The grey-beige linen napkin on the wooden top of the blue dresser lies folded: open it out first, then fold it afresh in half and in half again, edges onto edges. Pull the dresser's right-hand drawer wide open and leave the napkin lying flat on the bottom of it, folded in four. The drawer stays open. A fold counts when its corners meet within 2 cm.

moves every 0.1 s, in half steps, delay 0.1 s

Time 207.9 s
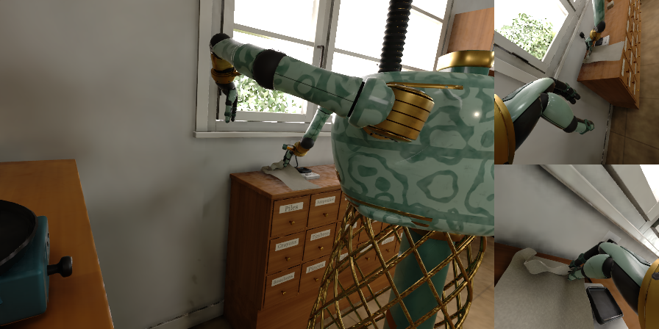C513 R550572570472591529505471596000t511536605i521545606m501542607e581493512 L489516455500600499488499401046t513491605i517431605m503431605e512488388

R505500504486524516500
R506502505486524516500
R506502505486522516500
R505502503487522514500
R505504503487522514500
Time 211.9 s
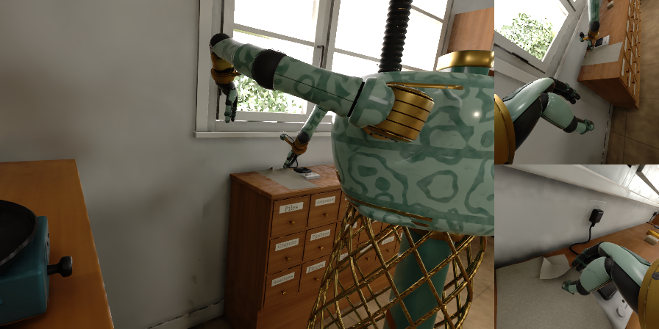C513 R552572571458588522546500589030t512518605i518561605m504561605e579491512 L489516454500600499488499401046t513491605i517431605m503431605e512488388

R511476492
R511478492
hold
R504496495
hold
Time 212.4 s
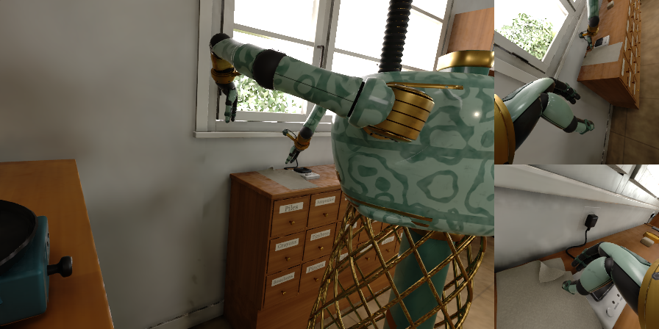C513 R554567570459588522546500589030t512518605i518561605m504561605e579486510 L489516454500600499488499401046t513491605i517431605m503431605e512488388

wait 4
R502498496
hold
hold
R499498493510494493500
R493500490520486485500
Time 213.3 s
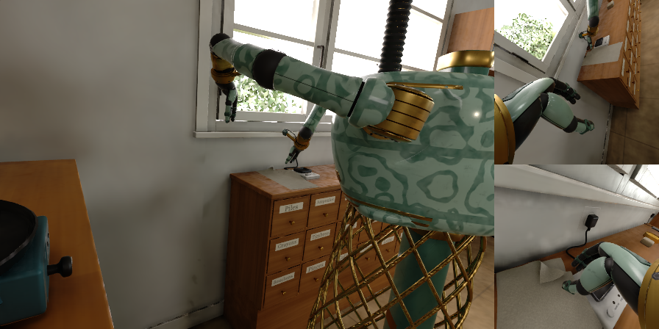C513 R553567570459589522545498589030t512518605i518561605m504561605e579486510 L489516455500600499488499401046t513491605i517431605m503431605e512488388

R489502490523484480500e501522507
R489502490523484480500e499522506
R490502493525484481500
R491504496525484481500
R493506497523484480500
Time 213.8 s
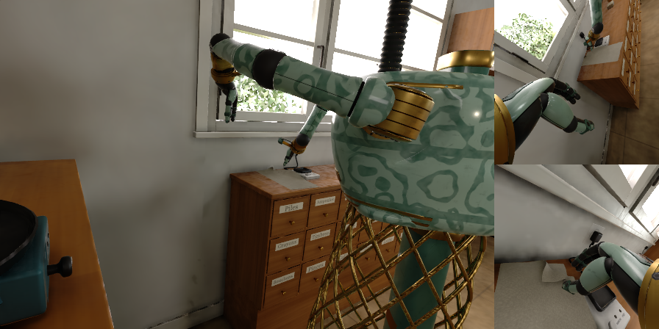C513 R550568569472589537528471591030t512518605i517561605m504561605e579490511 L489516454500600499488499401046t513491605i517431605m503431605e512488388

R492508498522484482500
R492508498522484482500
R493508501525484481500
R495508502525484481500
R498508504522484482500
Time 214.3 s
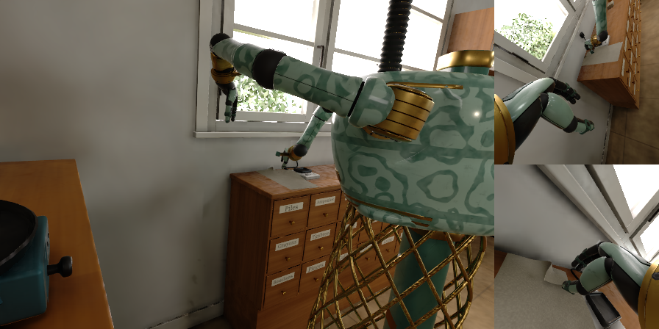C513 R547571570482583553507447585030t512518605i517561605m504561605e578499513 L489516455500600499488499401046t513491605i517431605m503431605e512488388

R497514507521486483500
R494522508518488484500
R495522506515488487500
R496518503511492492500
R501510498504496495500
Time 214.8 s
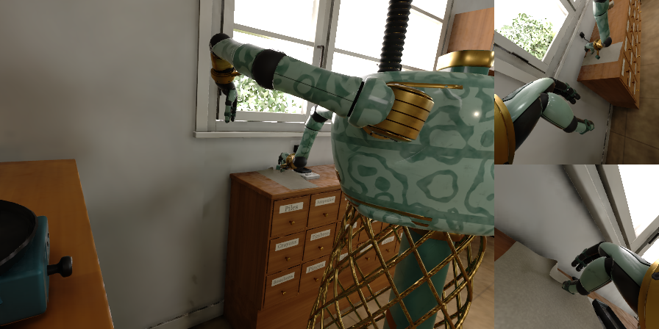C513 R546576573487575565488434574030t512518605i517561605m504561605e570508512 L489516455500600499488499401046t513491605i517431605m503431605e512488388

hold
hold
hold
R499498502
R497498507
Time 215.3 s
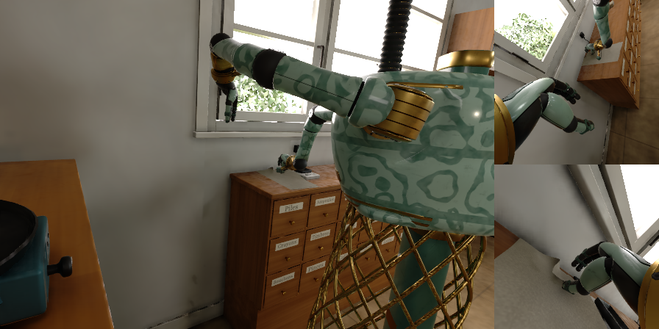C513 R546577574487574566487433573030t512518605i517561605m504561605e568510511 L489516454500600499488499401046t513491605i517431605m503431605e512488388

R494498508
R497498507
R498496508
R500496509
R501492507
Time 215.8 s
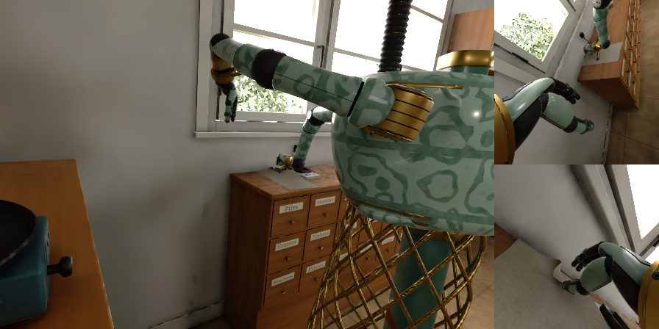C513 R544578577487574565487433573030t512518605i517561605m504561605e567512511 L489516455500600499488499401046t513491605i517431605m503431605e512488388

R502490505
R505488504
R505488504
R504490502
R502490501
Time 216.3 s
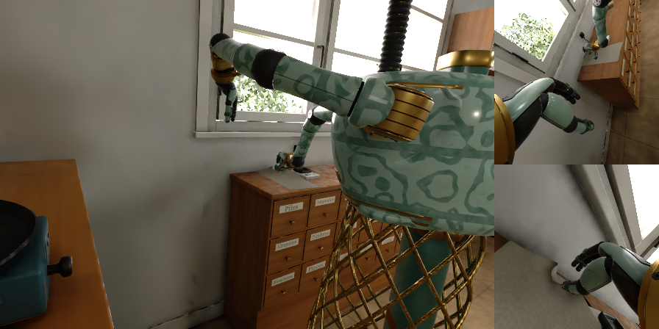C513 R544576579487574565487433573030t512518605i517561605m504561605e568511511 L489516455500600499488499401046t513491605i517431605m503431605e512488388

R503492499
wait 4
R502496496
hold
R502496496
hold
hold
R504496502
R505496504
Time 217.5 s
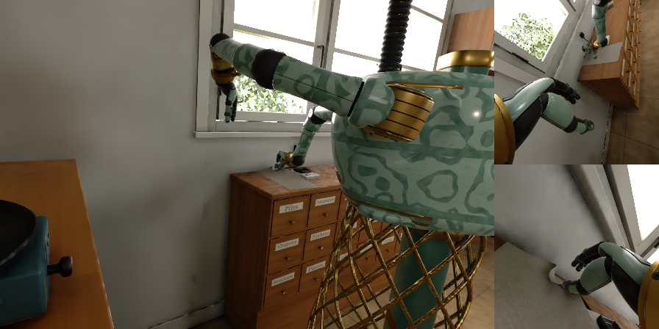C513 R544575580487574565487433573030t512518605i517561605m504561605e568510511 L489516455500600499488499401046t513491605i517431605m503431605e512488388

R506498505
R506498505
R508498506
R509496509
R508498511
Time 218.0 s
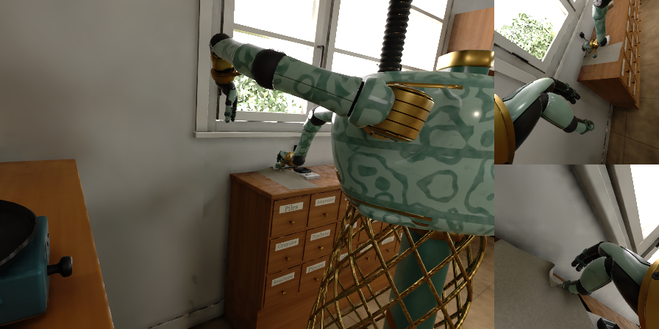C513 R546575582487574565487433573030t512518605i517561605m504561605e568512511 L489516455500600499488499401046t513491605i517431605m503431605e512488388

R508498511
R507498510
R507498510
R507498508
R508496506
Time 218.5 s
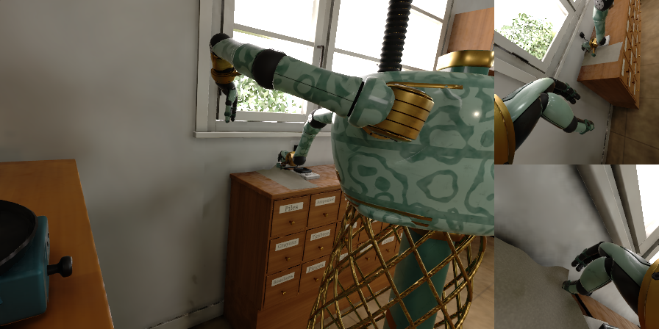C513 R547575586487574565486433573030t512518605i517561605m504561605e568514511 L489516455500600499488499401046t513491605i517431605m503431605e512488388

R508496506
R507498508
R507498508
R508496506
R508494506
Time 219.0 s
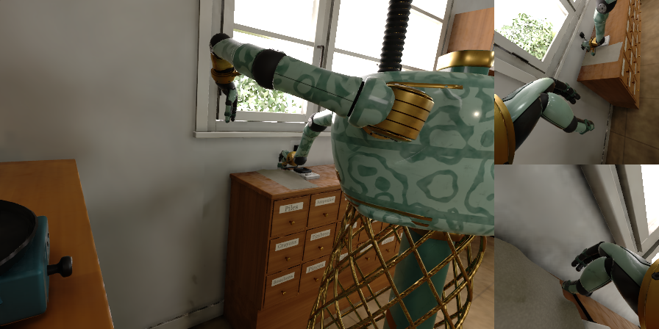C513 R549576590487574565487433573030t512518605i517561605m504561605e568517510 L489516455500600499488499401046t513491605i517431605m503431605e512488388

R509490504
R510470498
R509456491
R506468487
hold
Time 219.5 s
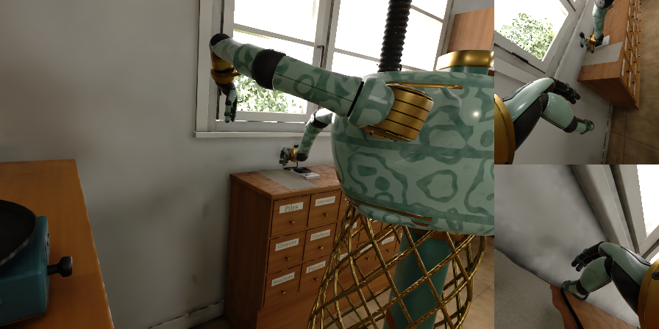C513 R550571591487575565487433573030t512518605i517561605m504561605e571512512 L489516455500600499488499401046t513491605i517431605m503431605e512488388

hold
hold
R510488478501496498500t500498500i500502500m500502500e527488508
R518480457503494499500e566472511
R518484447499492502500e599490505
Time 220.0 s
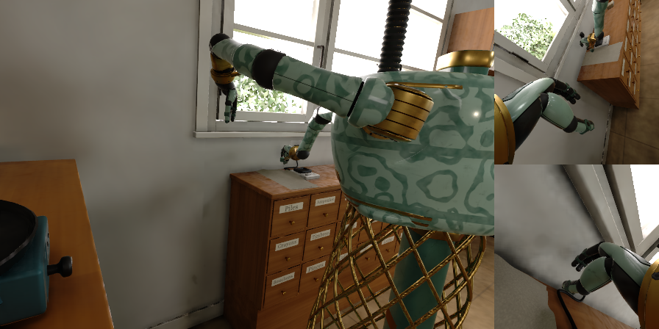C513 R551569589487574565485433573031t512518605i517561605m504561605e575509513 L488516455500600499488499401046t513491605i517431605m503431605e512488388

R517488440497490501500e628524485
R523480427501486503500e636538464
R530472417504482502500e614524454
R537476411506480501500
R541490409504478502500
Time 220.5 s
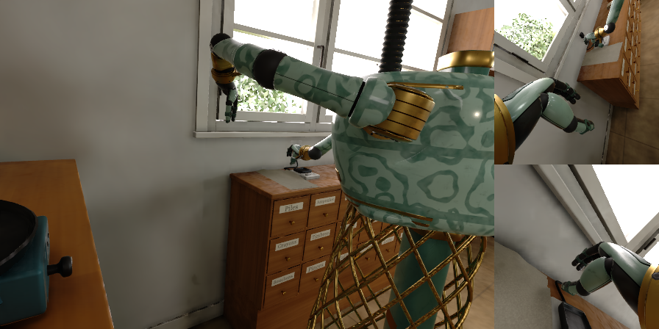C513 R557565571479574564478433571034t512516605i518563605m504563605e608513506 L489516455500600499488499401046t513491605i517431605m503431605e512488388

R542498409504476502500
R544502410504474502500
R548508412502472501500
R550512413502472501500e530470468
R550520417502478501500e508470493
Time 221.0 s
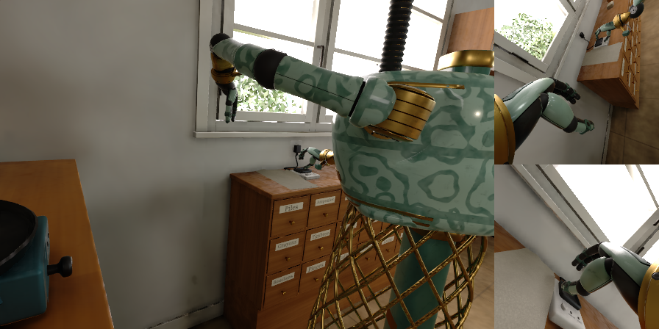C513 R568564547465572560463430561034t512516605i518563605m504563605e626509491 L489516454500600499488499401046t513491605i517431605m503431605e512488388

R545528426499484502500e495486506
R536536442499490502500e490508511
R528540458e497526501
R517528477
hold
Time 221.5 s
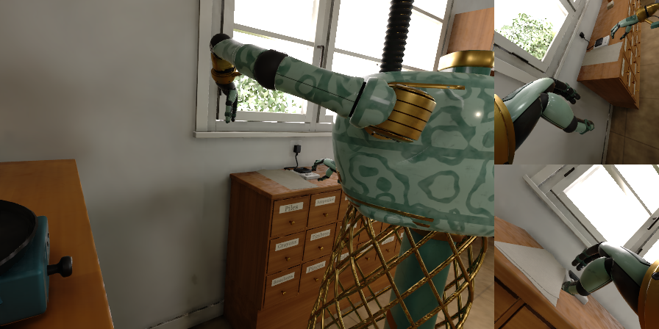C513 R578572529456570556457429555034t512516605i518563605m504563605e627508490 L489516454500600499488499401046t513491605i517431605m503431605e512488388

hold
R502498496
hold
R500498500t500496500i500504500m500504500
R493488506494502495500t500487500i500512500m500512500
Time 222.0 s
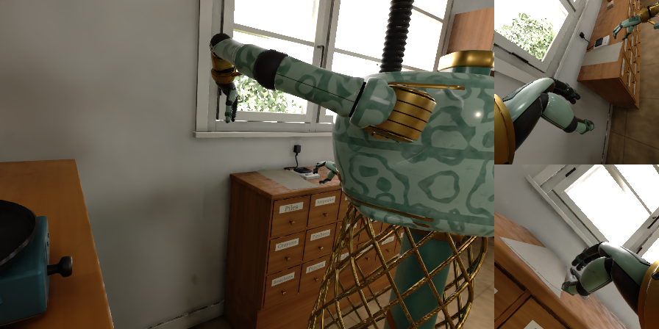C513 R579573528456571556456429556034t512516605i518563605m504563605e628509490 L489516454500600499488499401046t513491605i517431605m503431605e512488388

R486478511485504489500t500479500i500520500m500520500
R482474516482504487500t501477499i500520500m500523500
R479476517482504487500
R476478518480506486500i500508498
R475482519480506486500t500497499
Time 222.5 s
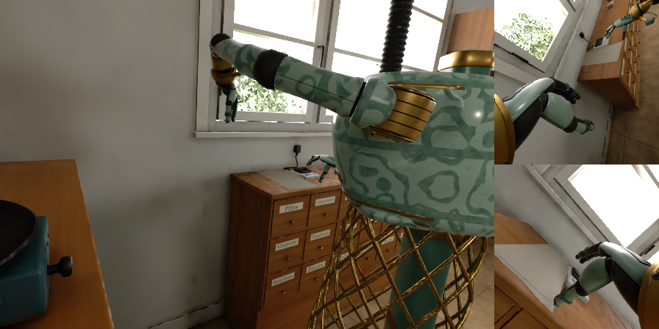C513 R575569532465581547452442566081t513492604i518586605m503587605e625498493 L489516454500600499488499401046t513491605i517431605m503431605e512488388

R475486519480506486500
R475490521478506485500
R474496523478506485500
R472502522480506486500
R475504521482504487500
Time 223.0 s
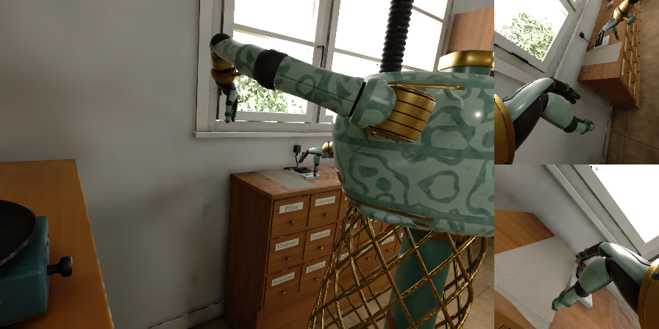C513 R568566538481594529449465579081t513489603i517586605m503589605e618488497 L489516454500600499488499401046t513491605i517431605m503431605e512488388

R475506521481504489500
R477510520482506487500
R478514518480506486500
R482518516481506489500
R486522511485504491500
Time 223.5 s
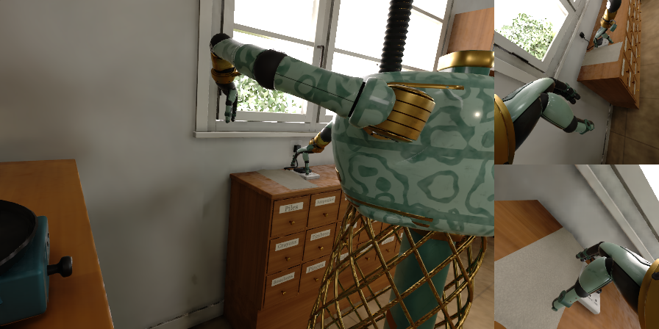C513 R561569543494599510450488586081t513489603i517586605m503589605e605484504 L489516454500600499488499401046t513491605i517431605m503431605e512488388

R493528506
R497532501
R500530500
R503528499
R503524499
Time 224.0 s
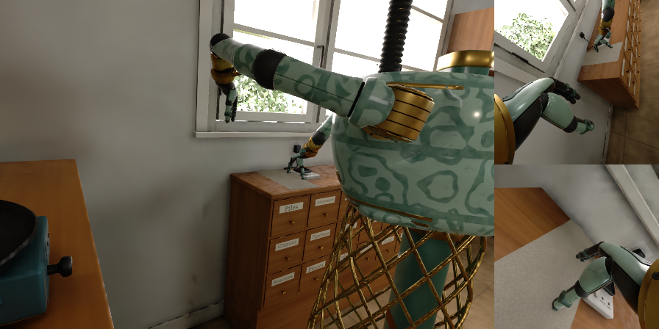C513 R558577545499600503451497587081t513489603i517586605m503589605e599489508 L489516455500600499488499401046t513491605i517431605m503431605e512488388

R502518496
R502508496
hold
hold
hold
hold
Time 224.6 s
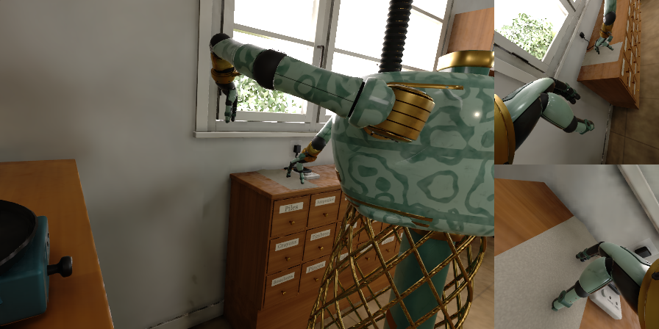C513 R558582546499600503451496587081t513489603i517586605m503589605e599493509 L489516454500600499488499401046t513491605i517431605m503431605e512488388

R503504499
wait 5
R504502497
Rt499501500
R504504497
hold
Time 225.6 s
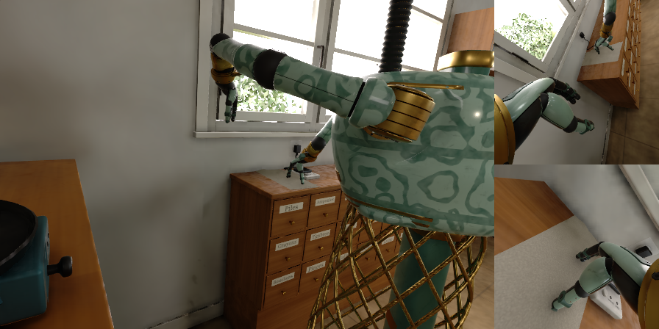C513 R558582546499600503451497587081t513489603i517586605m503589605e598493510 L489516454500600499488500401046t513491605i517431605m503431605e512488388

R503504488
R506504478500498500500t499501500
R507504470500494500500
R507504466502494501500
R505504465501496503500t501500500
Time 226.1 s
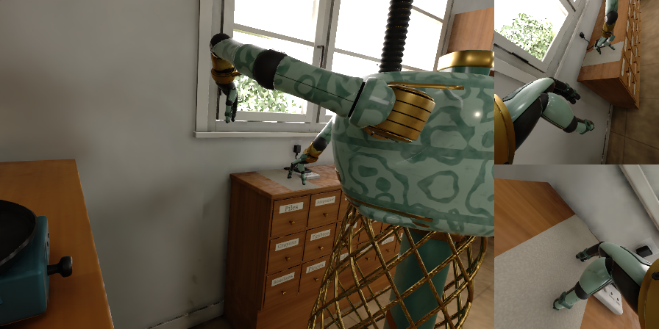C513 R559582542499600502450498586081t511491603i517586605m503590605e599492509 L489516454500600499488499401046t513491605i517431605m503431605e512488388

R505504465499496502500t502500499
R505504476500496500500t503500500
R503504488502498501500t503500500
Rt503502501
Rt504503501
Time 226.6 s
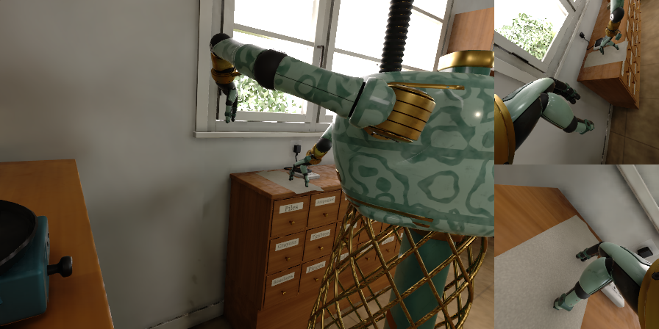C513 R560582536499600503447497585081t512491603i517586605m503591605e601491508 L489516454500600499488500401046t513491605i517431605m503431605e512488388

Rt504503501
hold
Rt504502500
Rm500499501
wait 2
Rm500498500
hold
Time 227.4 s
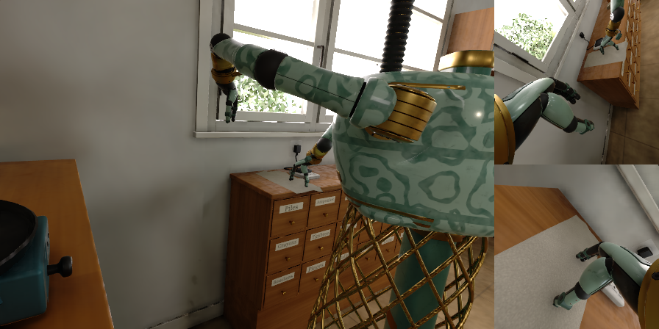C513 R561582536499600502447497584081t513493603i517586605m503590605e601491508 L489516454500600500488500401046t513491605i517431605m503431605e512488389

Rm500498500
hold
hold
hold
hold
Rm500498500
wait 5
Rm501499501
hold
hold
hold
hold
R502490496
R502480496m500499500
R501474494t499498501m499501500
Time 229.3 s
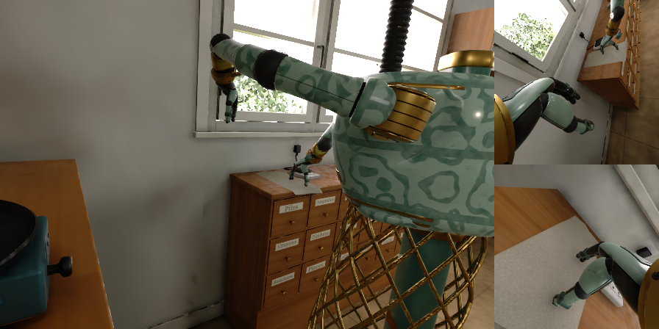C513 R561581536499600502447497585081t515494603i517588605m504588606e601491508 L489516455500600499488499401046t513491605i517431605m503431605e512488389

R503470493t498496500
R504480495t497496500
hold
hold
hold
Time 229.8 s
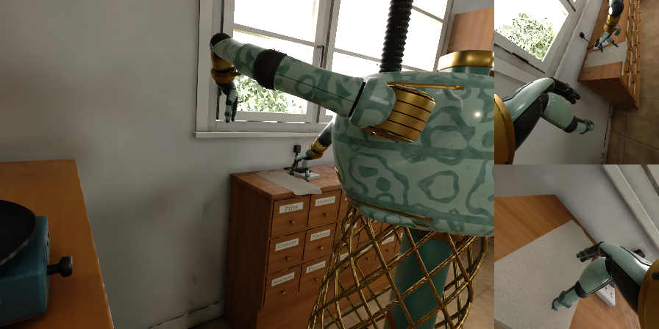C513 R561576535498600503447497585081t513489603i518588605m503589606e603486506 L489516454500600500488500401046t513491605i517431605m503431605e512488388

hold
hold
hold
hold
R511488492508498506500t500510501i500495500m500495499
R519476487516496512500t500517501i500488500m500488499
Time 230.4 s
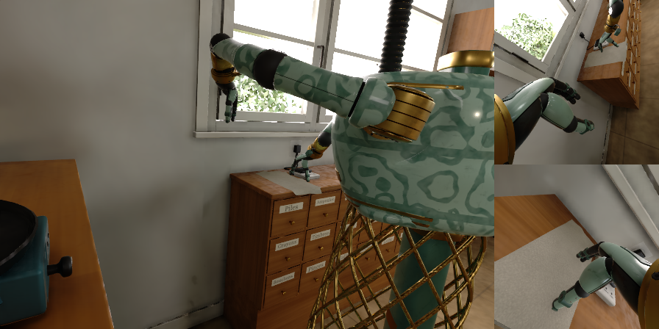C513 R561576535498600504447496584081t513490603i518588605m503589606e603486506 L489516454500600499488499401046t513491605i517431605m503431605e512488388

R523474484519496516500i500489500
R525476485521496516500t500513500m500488500
R527480484521494516500t500513500i500492499m500488500
R528484482523494517500t500507500i500488500m500488500
R529490480525494518500t500507500i500488500m500489500
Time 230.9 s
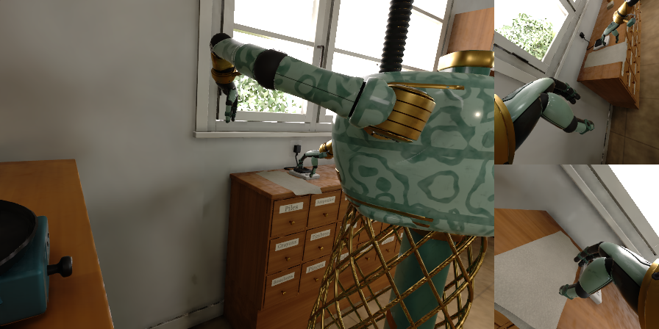C513 R567569532482596523445471579048t513511604i517573605m503572605e614486500 L489516454500600500488500401046t513491605i517431605m503431605e512488388

R529496480525494518500t500505500i500498500m501500500
R531500481525494518500t500501500i500498500m500498500
R532504479525494518500t500502500i500497500m500499500e512534499
R532506479525494518500t501507498i500492499m500495499
R532506479526494519500t500501500i500499500m500500501
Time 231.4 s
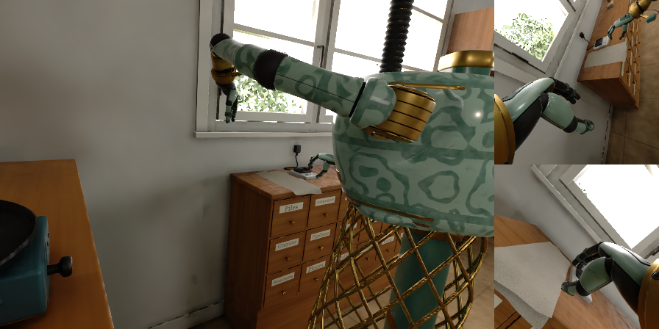C513 R575568528464583544449444565036t513516604i517563605m503565605e622494495 L489516454500600499488499401046t513491605i517431605m503431605e512488388

R531508481526494521500t500506499i500497500m500498500
R529510480523494517500t499496501i500502501
R525516481514496509500
R519520482
R515518487500500500500t500498500
